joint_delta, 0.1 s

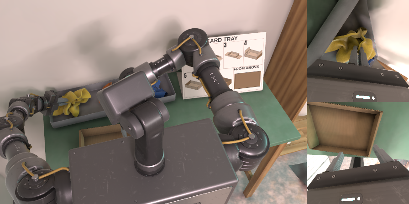R joints 94 3 -107 111 -70 -3 1, 409 -16 171, 0 5 -100, 27 -96 -5, 90. L joints 66 28 -104 36 -14 36 -24, 736 278 55, 45 -62 -64, 38 -52 77, 6. Torso joints 873. Base. Camera -244 54 1203, 59 -14 -79, -25 -97 -2

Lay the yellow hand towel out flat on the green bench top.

R503514504517509483491500 L512526511552494480502501 B500500500
